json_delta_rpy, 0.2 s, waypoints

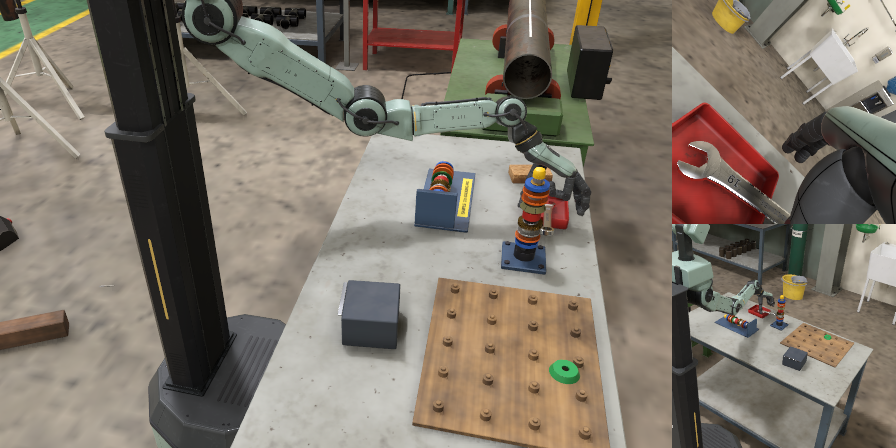R 869 126 53, 4 -22 -97, 100 -1 4, 115, tips 19 -12 147, 31 125 149, 8 126 150, -13 48 80. Base. Camera 694 -1270 894, -22 80 -56, 97 25 -2

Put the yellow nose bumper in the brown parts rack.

{"arm": {"position": {"x": -1.1, "y": -1.8, "z": 11.8}, "thumb": {"thumb_x": 0.0, "thumb_y": 1.0, "thumb_z": 1.0}, "index": {"index_x": 0.0, "index_y": -1.0, "index_z": 1.0}, "middle": {"middle_x": 0.0, "middle_y": -2.0, "middle_z": 0.0}, "ring": {"ring_x": 0.0, "ring_y": 0.0, "ring_z": 0.1}}, "base": {"forward": 0.1, "left": 0.0, "turn_left": 0.0}}
